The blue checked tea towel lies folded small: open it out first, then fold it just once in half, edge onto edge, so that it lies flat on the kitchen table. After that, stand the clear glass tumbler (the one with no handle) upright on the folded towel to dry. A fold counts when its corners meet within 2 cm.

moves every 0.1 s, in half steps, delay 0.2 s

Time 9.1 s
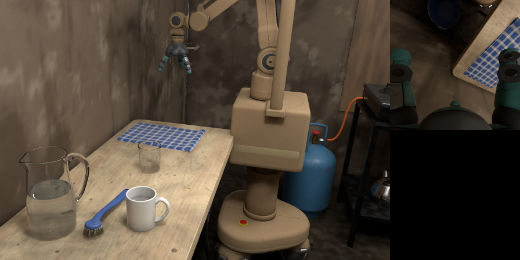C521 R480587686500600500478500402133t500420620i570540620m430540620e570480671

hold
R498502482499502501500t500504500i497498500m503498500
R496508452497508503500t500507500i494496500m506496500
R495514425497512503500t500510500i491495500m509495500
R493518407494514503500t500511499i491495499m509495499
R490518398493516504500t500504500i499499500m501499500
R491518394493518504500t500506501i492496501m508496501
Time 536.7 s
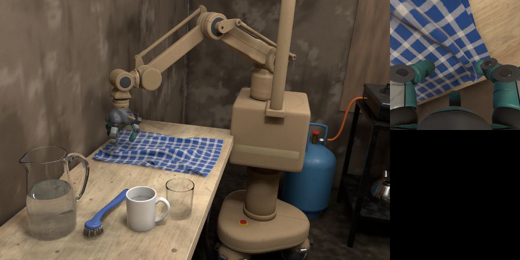C521 R435632569495600497407494463069t500455619i539522619m461522619e517531623

R516498504503478497500
R516498504501478499500
R516498504501478499500
R516498504503478497500
R516498504503478497500
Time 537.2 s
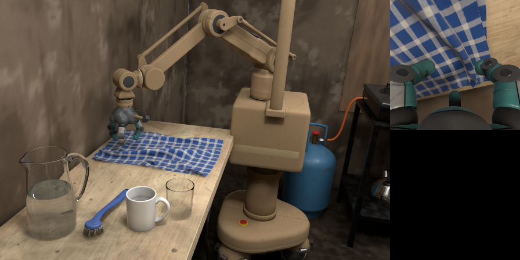C521 R438631570497600497415496447069t500455619i539522619m461522619e518529623

R516498504503478497500
R514498503501480499500
R514498503501482499500
R511498503501484499500
hold
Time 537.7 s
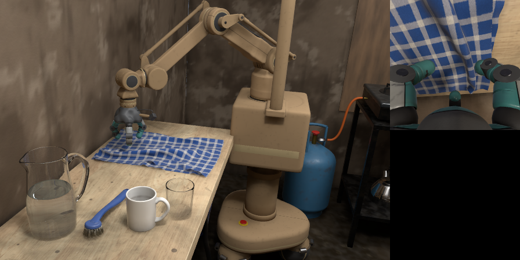C521 R442631571499600499428499430069t500455619i539522619m461522619e520527623

hold
R501500501
hold
Rt500502500i499499500m501499500
R496500499499506501500t500505500i496498500m504498500
R491500497497512503500t500508500i493496500m507496500
R490500496497514506500t500510500i491495500m509495500
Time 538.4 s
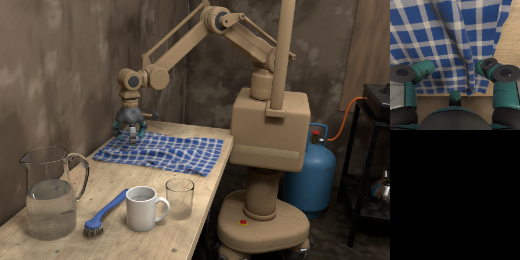C521 R444631571500600500432499427068t500456619i539522619m461522619e520526623

R490500496497516506500t500511500i490494500m510494500
R491500497497516506500t500512500i490494500m510494500
R490500499497516506500t500512500i490494500m510494500
R489500497497516506500t500512500i489494500m510494500
R490502496496516504500t500506500i489494503m511494503
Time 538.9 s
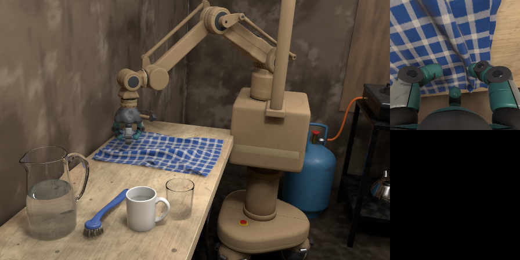C521 R441631570495600498423495437041t500470620i527516620m473516620e520527623

R491502497496516504500t500506499i494496501m507496502
R491500497497514506500t500504500i494497501m506497501
R490500496497514506500t500502499i494497497m506497497
R490500496497516506500t500504497i490494495m510494495
R489500497497516506500t500501499i497498499m503498499
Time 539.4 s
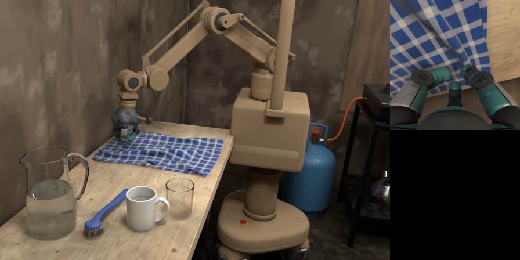C521 R438632569490599496415489448019t500481620i517510623m483510623e520527623

R491500497497516506500t500500501i501500501
R491502497497516506500m498501502
R490502496497514506500m498501502
R489500497497514506500
R490500499496516504500
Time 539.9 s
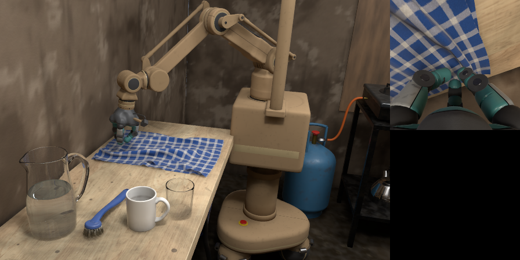C521 R435632568485599495409484461013t500482619i514508622m486508622e519528623

R491500497496516504500
R490500496497516506500
R490500496497516506500
R491502497497516506500
R490502499497516506500
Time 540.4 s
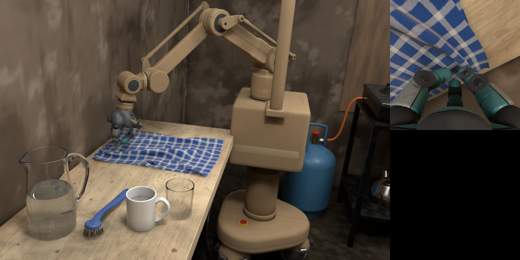C521 R433633567480598495406479473014t500482620i515508622m486508622e519528622

R490500496497514506500
R490500496497514506500
R491500497497516506500
R490500499496516504500
R490500496496516504500
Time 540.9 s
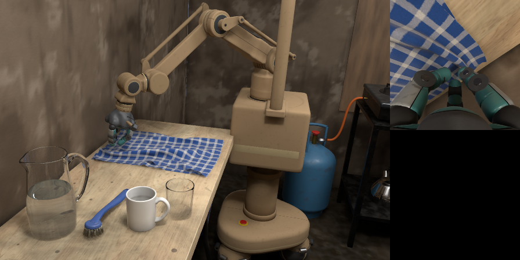C521 R430633566474597496404474489014t500482620i515508622m486508622e519530621

R490502496497516506500
R491502497497516506500
R491500497497516506500
R490500496497514506500
R490500496497514506500
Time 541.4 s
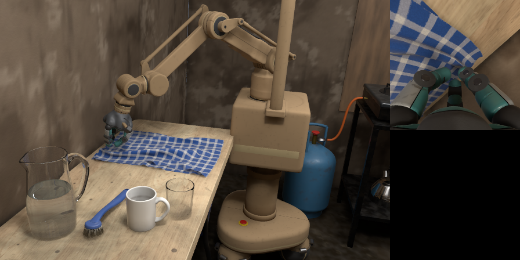C521 R428634566470595497405470502014t500482620i515508622m486508622e519531621

R490502496497516506500
R491502497497516506500
R491500497497516506500
R491500497496514504500
R491500497497512503500
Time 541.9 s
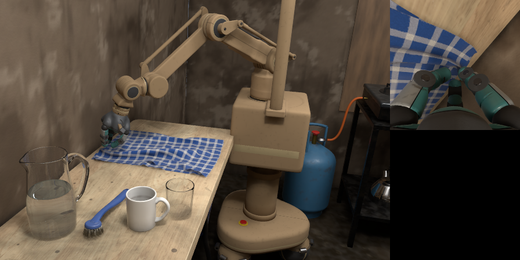C521 R425634565465594499408465518014t500482620i515508622m486508622e519533619

R494500500499508501500
hold
hold
hold
R496512499
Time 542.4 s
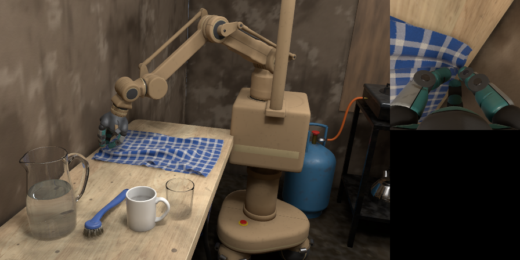C521 R423634564463593500410464525014t500482620i515508622m486508622e518534619

R492522500
R487528502
R487526502
R484518502
R482510502
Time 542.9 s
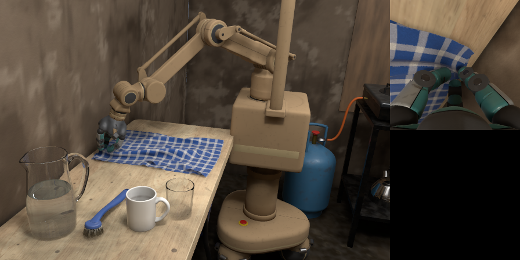C521 R421640564463593500410464525014t500482620i515508622m486508622e516540618

R480502503
R480500503
R480500503
R480500503
hold
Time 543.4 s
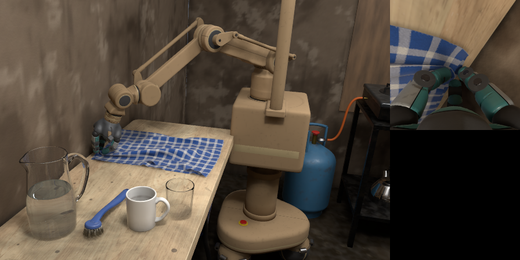C521 R416641565463593500410464525014t500482620i515508622m486508622e514544619

hold
hold
R500500500
hold
R500502500
R500504500
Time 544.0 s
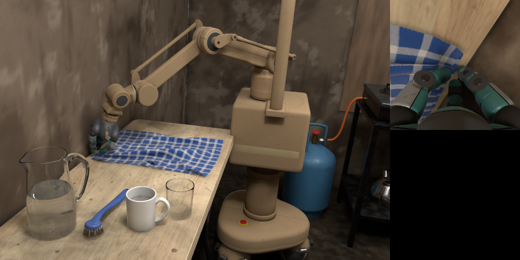C521 R414641565463593500410464525014t500482620i515508622m486508622e514546619

R500506500
R501504501
R501504501
R500504500
R500504500
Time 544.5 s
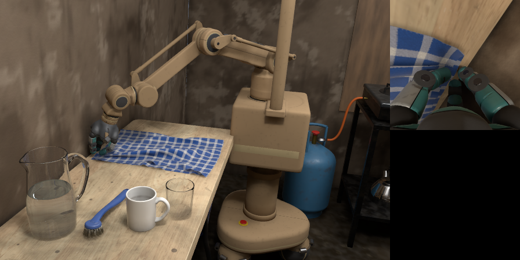C521 R414642565463593500410464525014t500482620i515508622m486508622e513546619

R500504500
R500506500
R500506500
R500506500t500497501
R499506501
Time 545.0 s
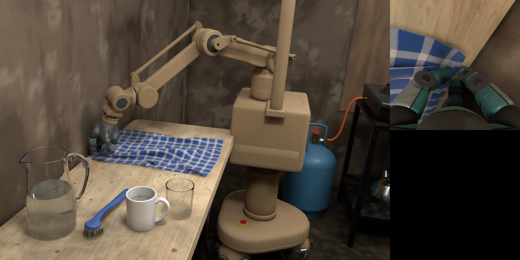C521 R414643565463593500410464525013t500483619i515508622m486508622e513547619

Rt500496502
Rt500495503
hold
Rt500494503
R500496500t500494503
R500486500t500493504
R503478500
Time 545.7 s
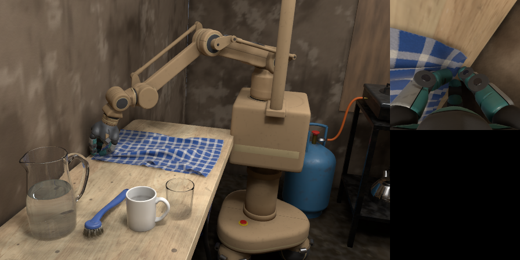C521 R414643565463593500410464525013t500483618i515508622m486508622e513547619

R506474500
R511472497t500502499
R517468497t500504498
R523466497
R523468497
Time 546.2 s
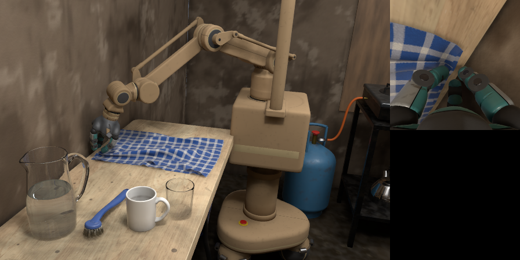C521 R416638565463593500410464525016t500479621i515508622m486508622e514543619

R514480497
hold
hold
hold
R503500500503494500500t500499500m499501500
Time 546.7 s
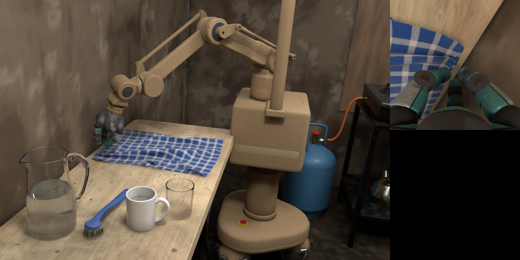C521 R419633564463593500410464525014t500481620i515508622m486508622e517536619

R503500500504486499500t500495500i507504499m493504499
R504500499506482497500t500492500i510506499m491505498
R503500500506484497500t500489500i512507498m490506498
R503502500506484497500t500488500i512507499m485509500
R503502500506482497500t500488500i512507499m486508499
R503500500506482497500t500491500i510506499m489506499
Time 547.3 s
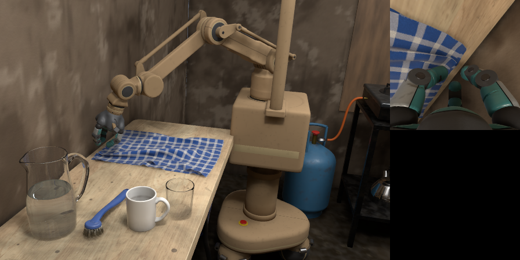C521 R420633564464593500407465514026t500475620i521512621m481511620e517536619

R503500500506484497500t500494500m493504499
R503500500506484497500i504502500
R503502500506484497500
R503502500506484497500
R501500499506484497500
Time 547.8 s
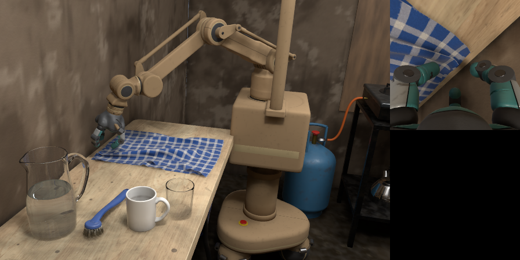C521 R421633564467594499406467498055t500462620i533519619m468519620e517537619

R501500499506482497500
R503500500506482497500
R503502500506484497500
R503500500506484497500
R503500500506484497500
